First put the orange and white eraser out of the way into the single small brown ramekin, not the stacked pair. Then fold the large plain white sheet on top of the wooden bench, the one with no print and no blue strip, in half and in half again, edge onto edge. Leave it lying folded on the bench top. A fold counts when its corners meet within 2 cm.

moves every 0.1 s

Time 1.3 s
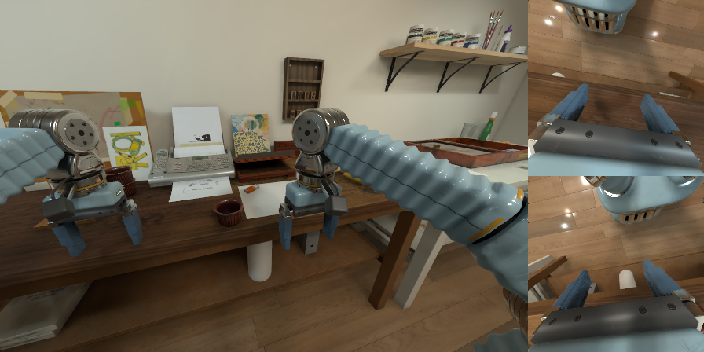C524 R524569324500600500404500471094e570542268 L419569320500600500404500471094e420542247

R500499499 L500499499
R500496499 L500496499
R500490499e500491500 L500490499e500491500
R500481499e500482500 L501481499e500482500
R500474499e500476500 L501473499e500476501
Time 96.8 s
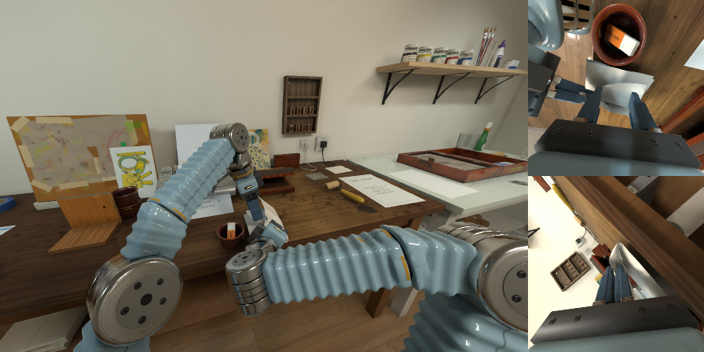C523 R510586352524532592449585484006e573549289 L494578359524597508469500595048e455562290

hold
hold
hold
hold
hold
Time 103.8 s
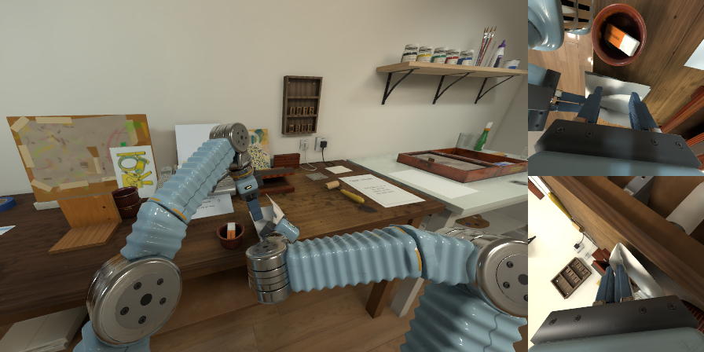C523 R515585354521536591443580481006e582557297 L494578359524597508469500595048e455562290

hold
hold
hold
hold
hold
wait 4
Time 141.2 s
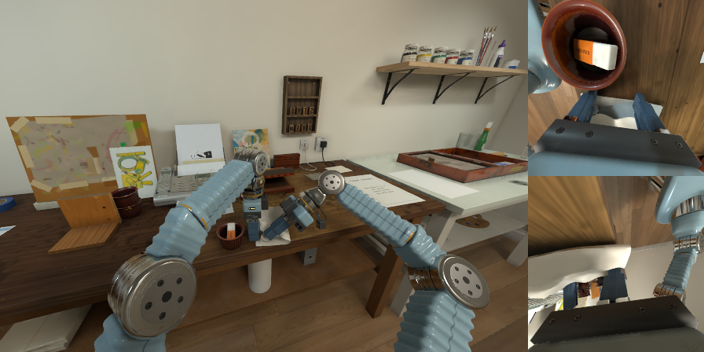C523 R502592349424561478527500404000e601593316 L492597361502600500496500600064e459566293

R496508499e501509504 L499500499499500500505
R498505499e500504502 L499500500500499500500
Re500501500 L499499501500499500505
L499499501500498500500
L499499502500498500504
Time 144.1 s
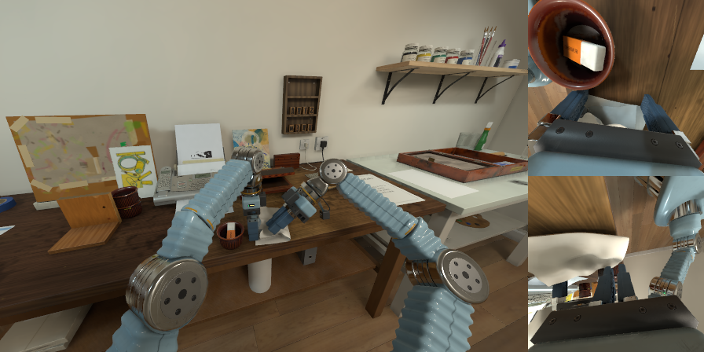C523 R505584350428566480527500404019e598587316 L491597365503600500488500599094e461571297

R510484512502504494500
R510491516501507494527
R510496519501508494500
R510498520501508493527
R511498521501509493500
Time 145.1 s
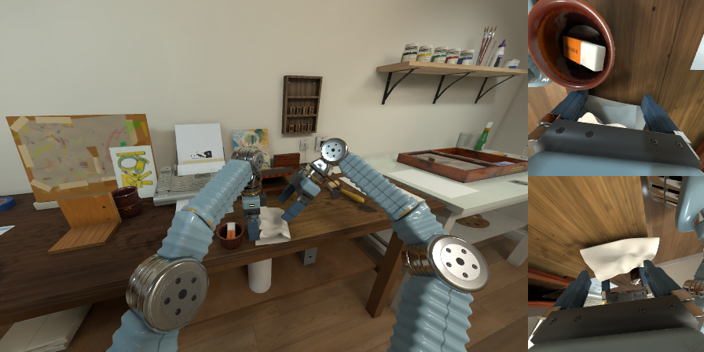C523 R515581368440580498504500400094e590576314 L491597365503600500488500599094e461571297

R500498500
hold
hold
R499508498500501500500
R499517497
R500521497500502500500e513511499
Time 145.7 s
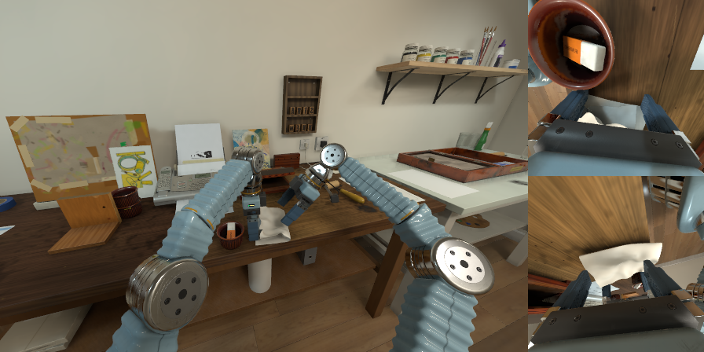C523 R515586368440580498503500400094e592577313 L491597365503600500488500599094e461571297

R500519498
R500515498
R500512498
R500510499
R500510499
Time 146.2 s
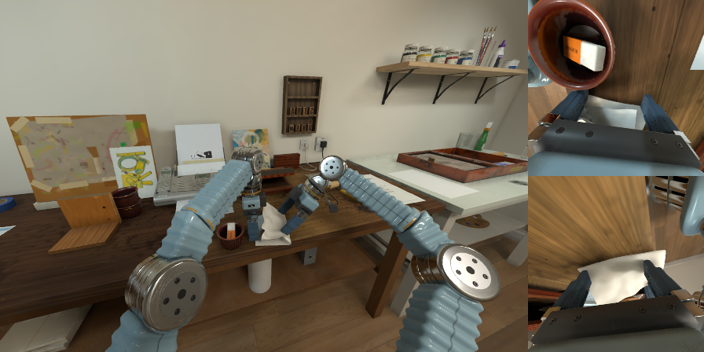C523 R515593368439579499502500400094e596581313 L491598365503600500488500599094e461570297

R499507500 L498495499500499499500
L497491498500498497500
L497489498501498496500
R500501499 L496488497501498496500
L495485497501497494500
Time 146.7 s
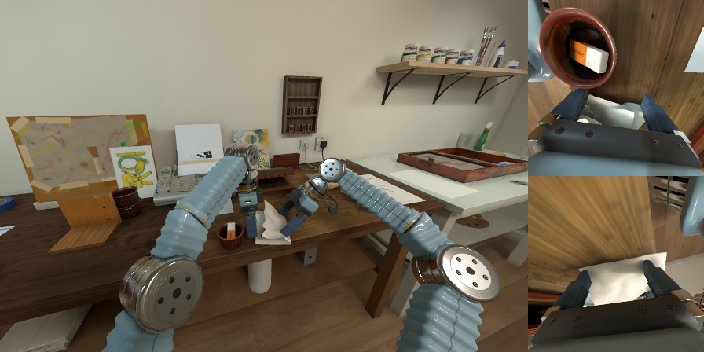C523 R515594368439579499502499400094e597582313 L490594364508600501485500599094e460570296

L494483497501496493500
L494483497502496492500
L494483498502496492492
L493483498502495492500
L492484499502494492500
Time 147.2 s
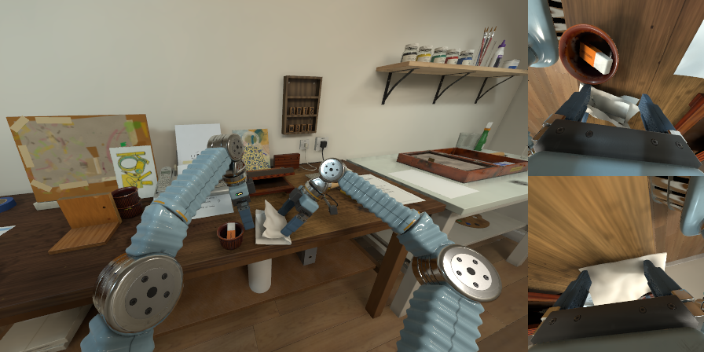C523 R515594368439579499502500400094e597582313 L487586364521598505477500597086e453565294

L491484500502494493492
L491484501502493493500
L491484501502493493492
L492485500502493493500
L495489500501495496492
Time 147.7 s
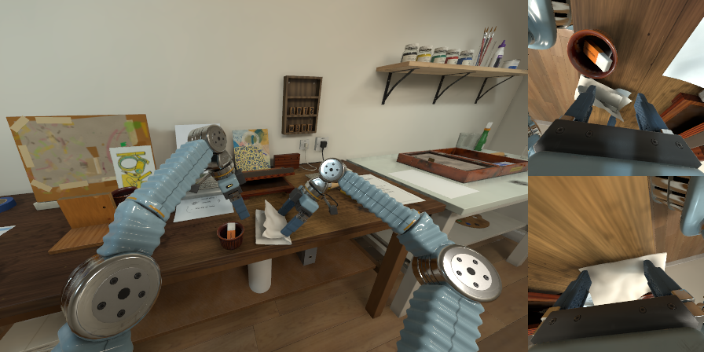C523 R515594368439579499502500400094e597582313 L483579365531594511466500594063e447562291

hold
L499499499500500500492
hold
L499499499500500500496
hold
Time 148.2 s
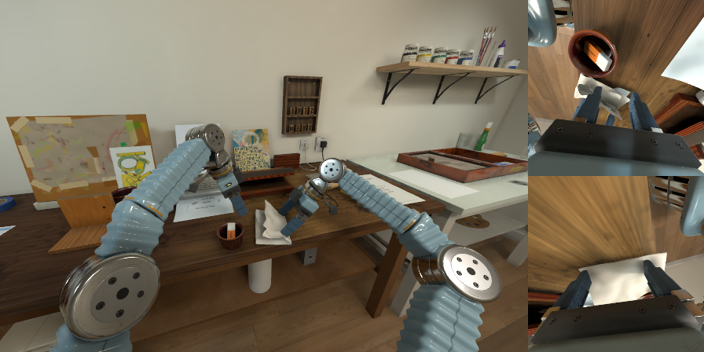C523 R515595368439579499502500400094e597582313 L483578365532594511465500594050e446562290

hold
hold
R499499499 L500499500500500499492
R499498500 L500498502501499499500
R498497501501497499500 L500498503501498499492
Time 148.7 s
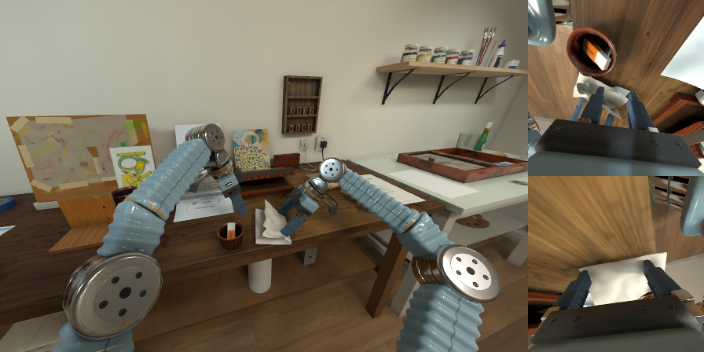C523 R515594368439580499502500400094e597582313 L483578366532594512465500594035e447562291

R496498502501493499500 L500498503
R495498503501491500500 L500499503500499499492
R495499504500491500500 L500499503500498499500
R496499503500491500500 L500499503501498499492
R495498503500491500500 L500499503501498499500
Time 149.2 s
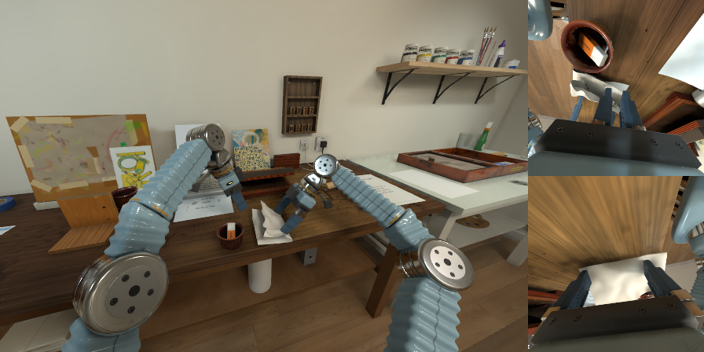C523 R513594370440580490517500401094e592583319 L484578368533593514462500592018e448564292

R496498503501492500500 L500499503501499499492
R495499503500492500500 L500498503500499499500
R495499503500491500500 L500498502500499499496
R495499504500491500500 L499499500
R496498504501491500500
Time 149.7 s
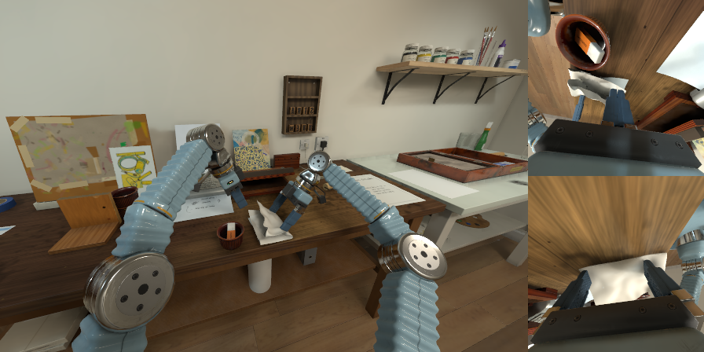C523 R512594372442580482530500405094e586585325 L484578369534593514460500592001e449566294

R496498503501492500500
R497498501
R498497500
hold
hold
hold
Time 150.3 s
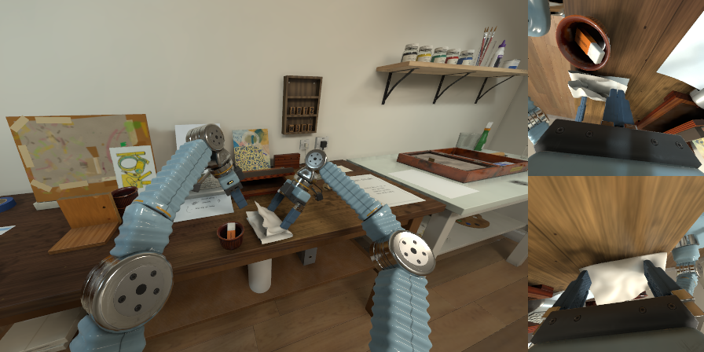C523 R511594373444580478537501407094e582586327 L484578369534593514460500592001e449565294

L504500493500496501513
L508501488499492502528
L510501484499490503500
L510501485498490503524
L510501484498491503500
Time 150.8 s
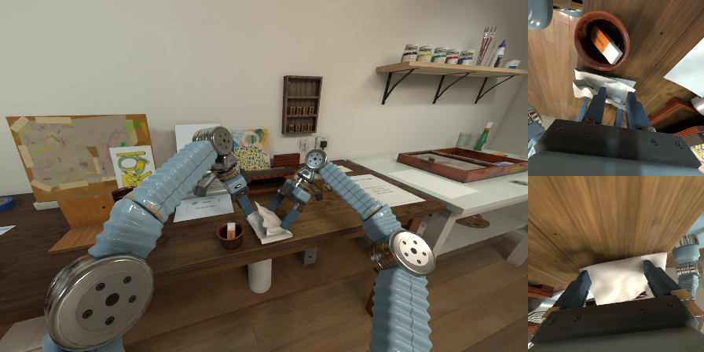C523 R511594373444580478537501407094e582586327 L487579365529594517450500586042e447558286

L510501484498490503515
L510502484498490503500
L510502485498490503508
L510503488498492503500
L510505491498494504500
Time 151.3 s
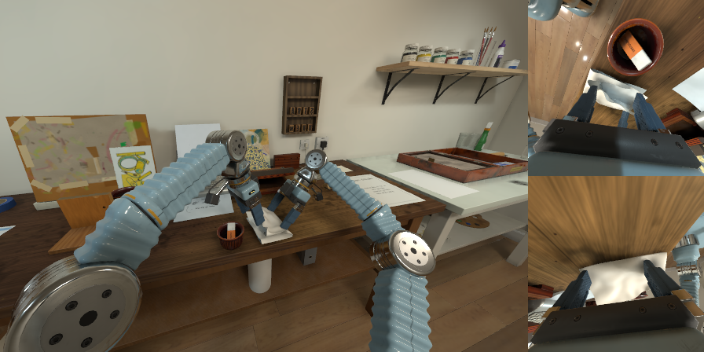C523 R511594373444580478537501407094e582586327 L493581358521596517436500577065e448554280

L512507495497496504500
L512509497496498505500
L510510499495499505500
L507511499495500505500
L505511499495501505500
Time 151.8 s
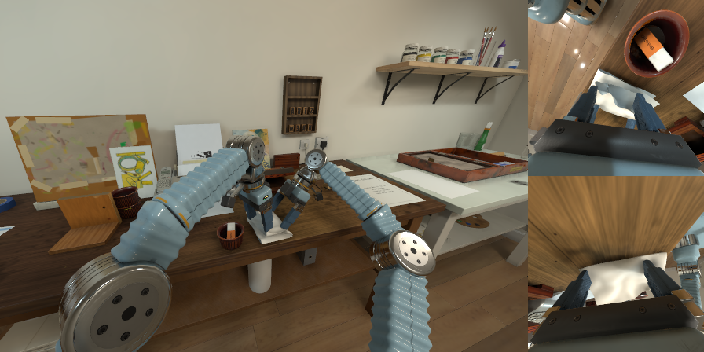C523 R511594373444580478537501407094e582586327 L498586357512599511433500574065e456557284

L502511499495501505500
L500511499495501504500
L500511499495502504500
L499510499496502503500
L499508499498501503500
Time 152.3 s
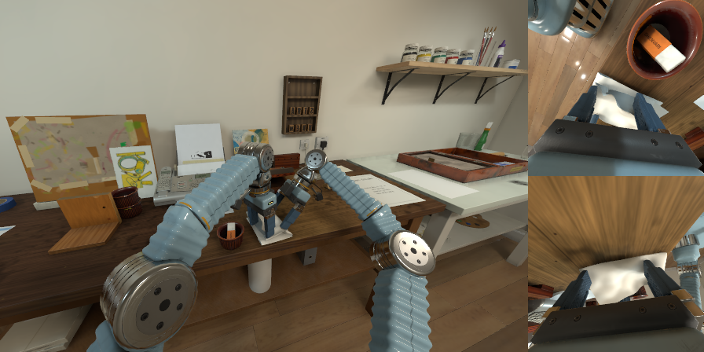C523 R511594373444580478537501407094e582586327 L499592357506600503435502576065e461563289

L498507498498501503500
L499507498498501502500
R500499499 L499508499498501502500
R500500499 L499507499498501502500
R499501499 L499505499
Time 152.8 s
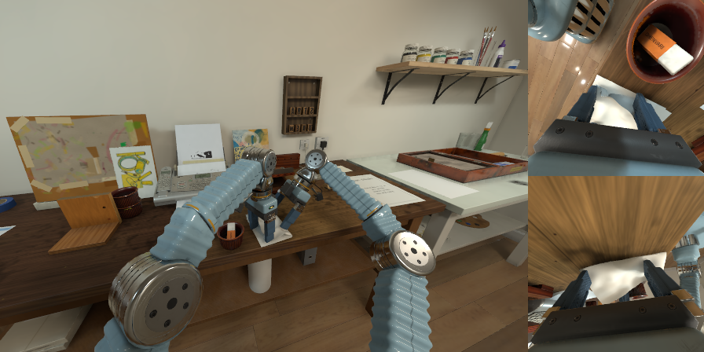C523 R511594373444580478537501407094e582586327 L499596357502600499436502577065e462564291

R499500499
hold
hold
hold
hold
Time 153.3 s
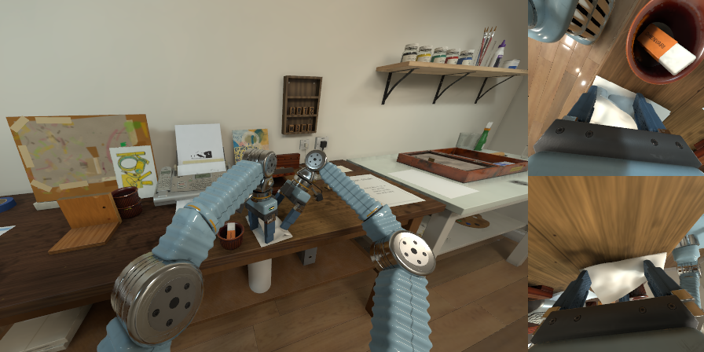C523 R511594373444580478537501407094e582586327 L498597357501600498436502577065e462565291

L498500500500501501504
L497500500500503501507
L497500501500504500500
L496499501501503500511
L497499501501503500500
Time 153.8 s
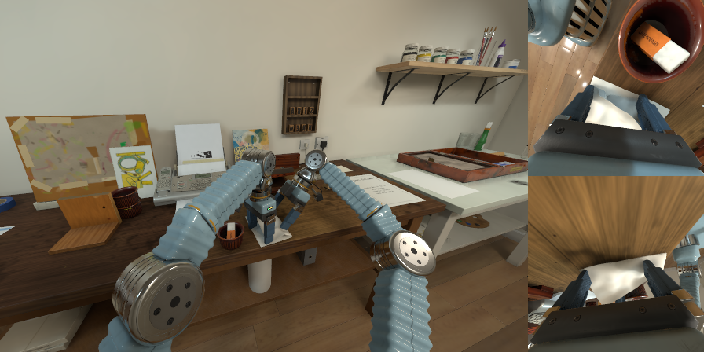C523 R511594373444580478537501407094e582586327 L497597357501600498440502580076e462565291

L497499500500503500503
L497499501500504500500
L497499501500504500504
L497499500
L497499500500503500504
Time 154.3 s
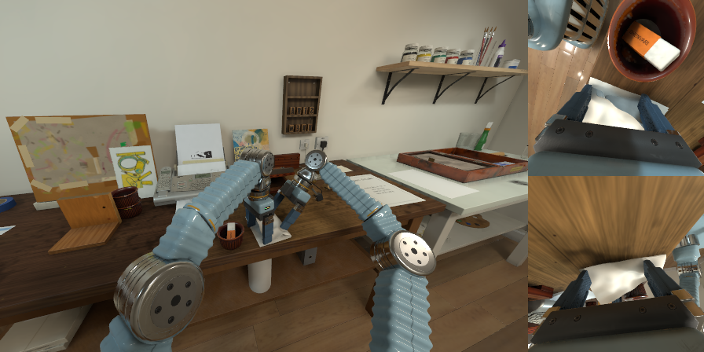C523 R511594373444580478537501407094e582586327 L496597358501600498444502583087e462566292

L497499500501504500500
L497499501501504500503
L497498501500503500500
L497499501500503500504
L498499500500503500500
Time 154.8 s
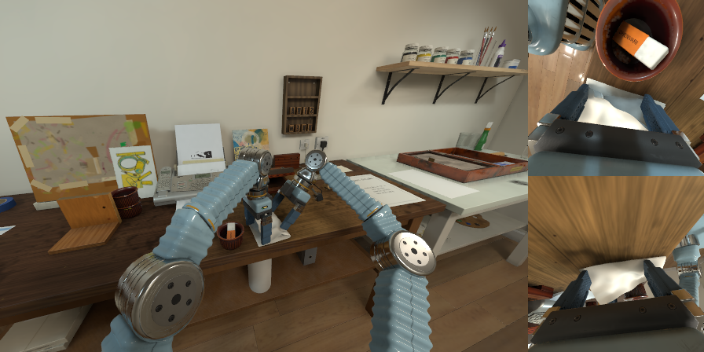C523 R511594373444580478537501407094e582586327 L495597359501600498450502586094e462566293

L498499500500503500500
L498499500500502500500
hold
hold
hold
R501492499 L499494498501499499500
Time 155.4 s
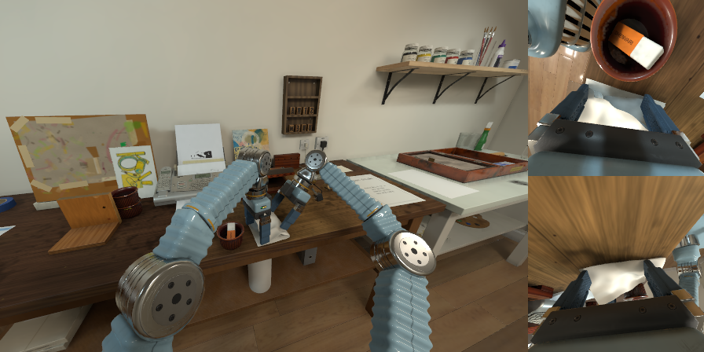C523 R511594373444580478537501407094e582586327 L495597360501600498452502588094e462567293

R503485500500499499496 L499490498502498497500
R503480500500500499497 L498487498503498496500
R503480499501501498492 L498486499503498496497
R505478498501503496500 L496485498503499495500
R506475498502503494492 L495484497504501494500
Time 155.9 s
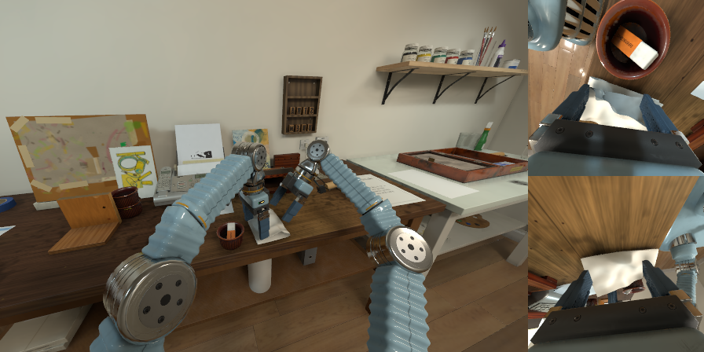C523 R513586373446581479536500407090e578581327 L494592359507600502449502586091e459564291

R506473498503504493500e482477492 L493483496505503492500
R506475498503504493492e482476490 L493483495505504492492
R504483498502503495500 L492483496505505492500
R501492499501501498492 L491484497505506493492
L490485498504507493500
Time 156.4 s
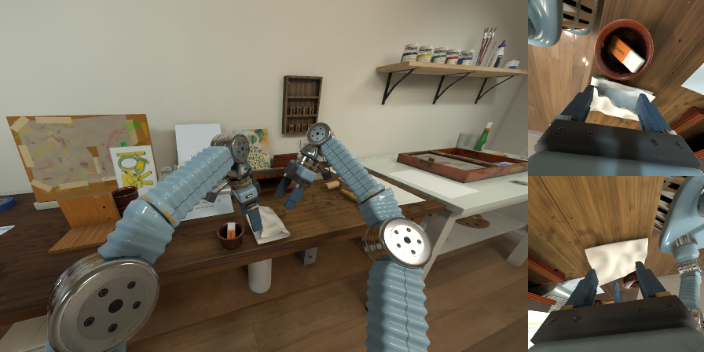C523 R515577373452586485531500405066e572572323 L491584358520598510456500590075e449557285

R499499499500500500495 L488486498503508494492
L487486498502509494500
L488487498502509494492
L491491498502506496500
L496495498501502498491
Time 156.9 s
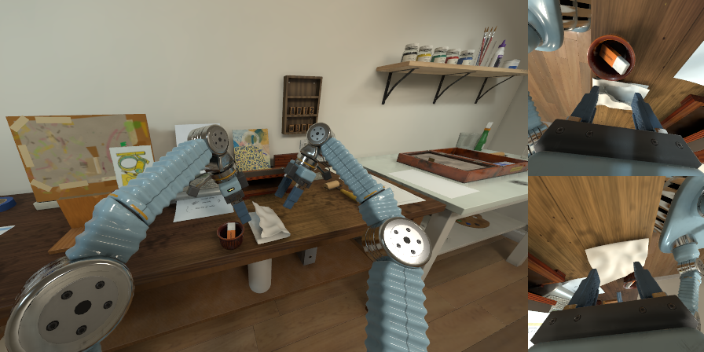C523 R515577373452586485531500405061e572572323 L485578358531595510468500595059e443556283

hold
L500499499500500500500
hold
L502492496501500497500
L506480492503500492500
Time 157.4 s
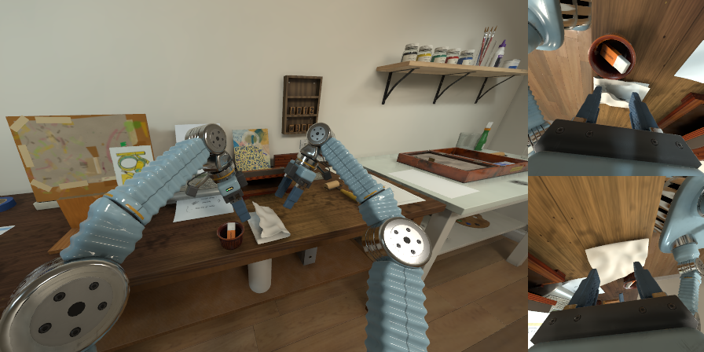C523 R515577373452586485531500405061e571572323 L486577357533594511469500595050e442556283

L508473485504498489497
L507474478504495490500
L505479470503490492492
L503487463502485495500
L502492458501481497492
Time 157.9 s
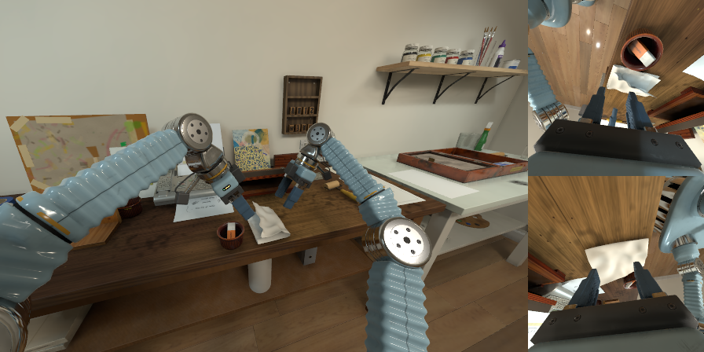C523 R515577373452586485531500405061e572572323 L490567344543588522454500589032e434547266

L501495456501479498500
L500495464501483498500
L499497480
hold
hold
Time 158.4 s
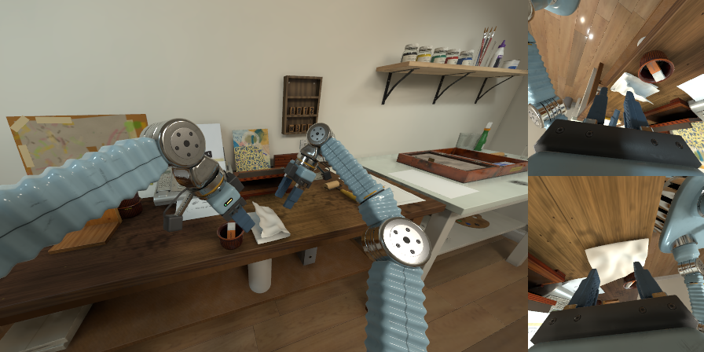C523 R515577373452586485531500405061e572572324 L490567333539586531438500578031e429542249

L500498499500500500497
R500498498
hold
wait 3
L500498500
hold
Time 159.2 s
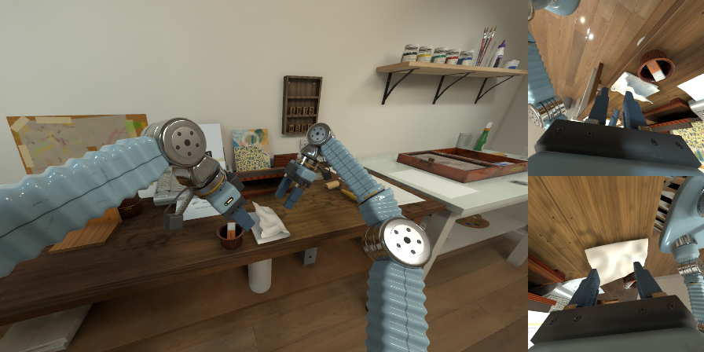C523 R515577373452586485531500405061e572572323 L490566333539587531438500578028e429542249

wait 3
L501499499
L507499499500499497500
L517499500501499494500
L526500501501498490500
L534500502501496487500
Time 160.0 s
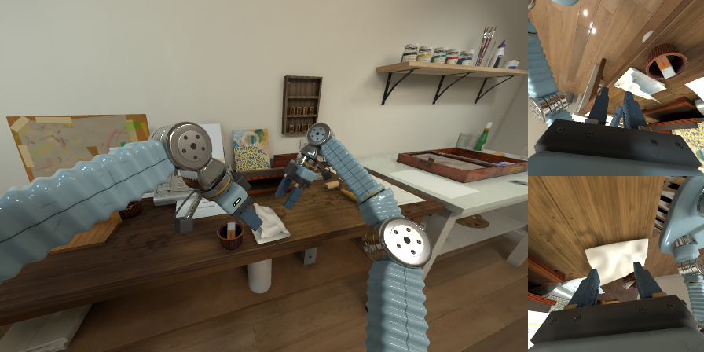C523 R515577373452586485531500405061e572572323 L496567334545583532437504577028e430542250

L541500501501495483500
L547499500500494479500
L550498499499492476500
L552496498497490474500
L551495496495488472500
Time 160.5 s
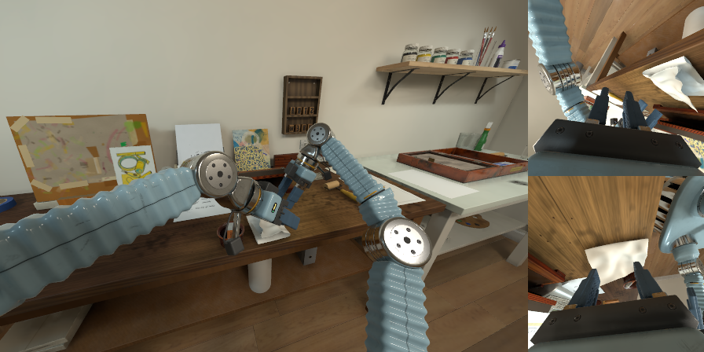C523 R515577373452586485531500405061e572572323 L516567334564567537433524570028e431542250

L547495497493486470500
L540496498492483469500
L532498499491481468500
L523500500490480469500
L513504501489479470500
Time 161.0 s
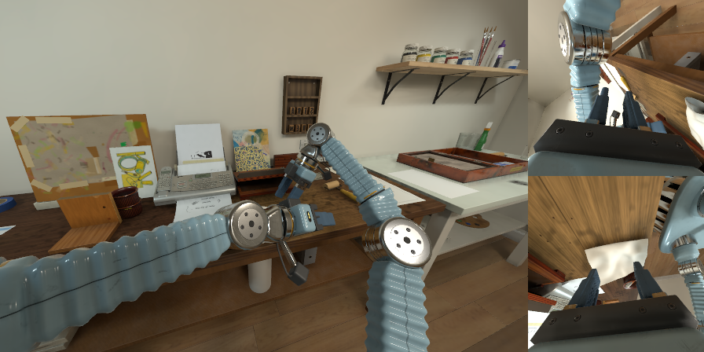C523 R515577373452586485531500405061e572572323 L538566334578533553442569543028e433542249

L504507503489477471500
L494511503489477474500
L486514502490477476500
L479517502492477479500
L475517501494478482500
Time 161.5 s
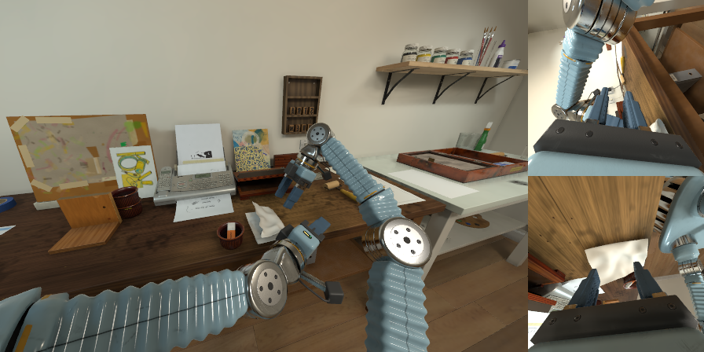C523 R515577373452586485531500405061e572572323 L535573336562512577469594510028e434541249

L473517499495479485500
L472515498496481487500
L473514497498484490500
L476511497499486492500
L481508496500489495500
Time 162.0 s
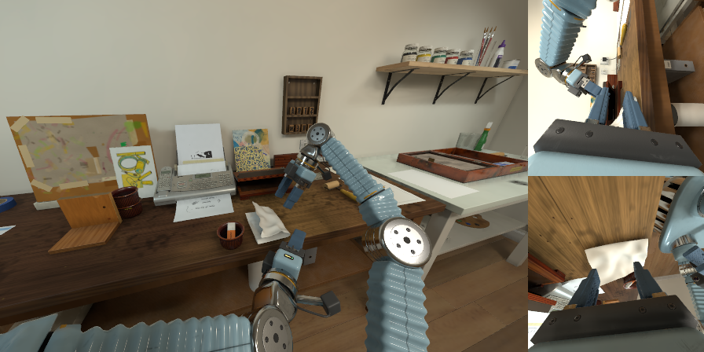C523 R515577373452586485531500405061e572572323 L522581336538506592488599498028e436541248

L486504497500493497500
L492501498500496498500
L497499499
hold
hold
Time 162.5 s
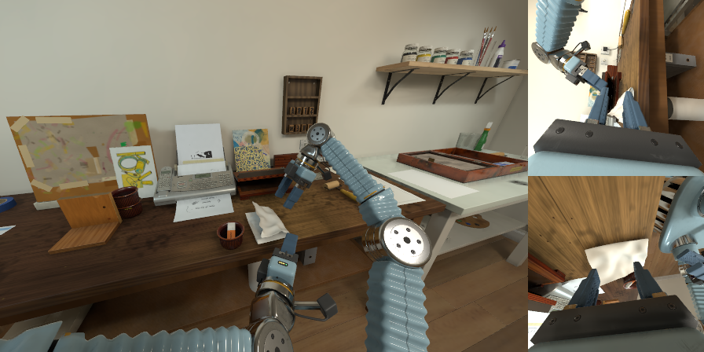C523 R515577373452586485531500405061e572572323 L518583335532505595492600497028e436541248

hold
R490492496502500495494
R480486493503500492500e474484497
R473484490504500490494e467479495
R474487490503500490500e467482494
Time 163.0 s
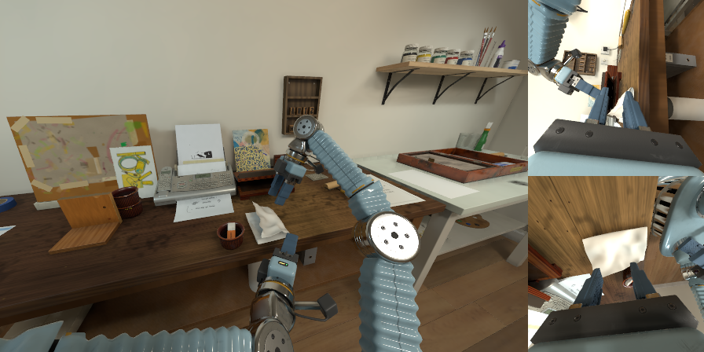C523 R508573371461591488531500405050e564567322 L518583335532505595492600497028e437541248

R473491489503499490500
R471495489504498490500
R471499488504497491500e474491496
R471500488504497491500e473491494
R472501488503497492500e473491493
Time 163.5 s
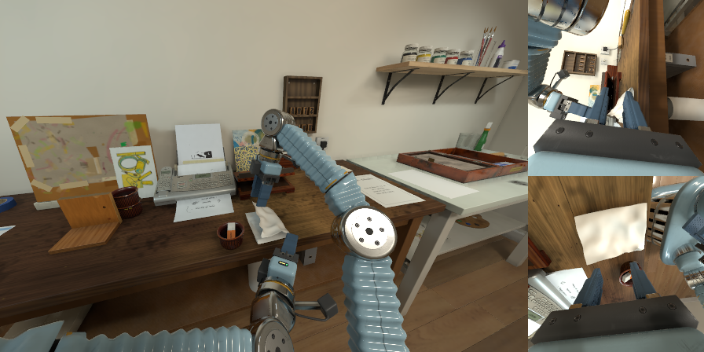C523 R494572366477597492535501406050e549562320 L518583335532505595492600497028e437541248

R474503490503497491500e474494494
R482509493504498491500e484495495
R489515495504499491500
R496521497504500491500
R498522499504500491500
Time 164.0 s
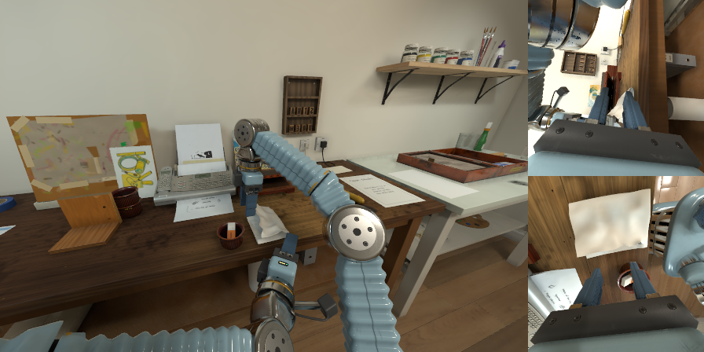C523 R488578363491600497537500407050e543559318 L518583335532505595492600497028e437541248

R500515499
R500504499501500497500
hold
R500498499500500500500
hold
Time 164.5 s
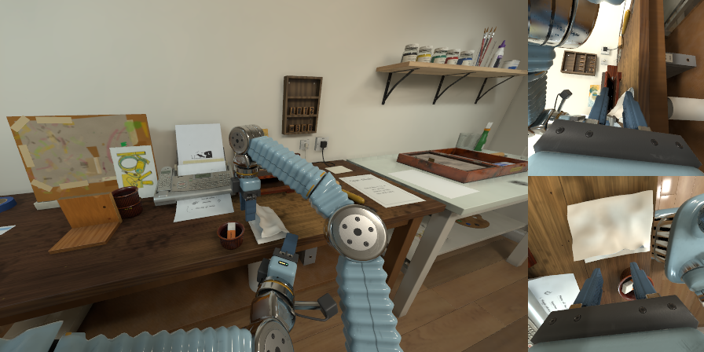C523 R488582363497600499537500407050e544559317 L518583335532505595492600497028e437541248

hold
R500507499501503499497 L500502499
R500515500501506499500 L501505499500500500503
R501520501501508498500 L501508499
R502519501501507498500 L501508500
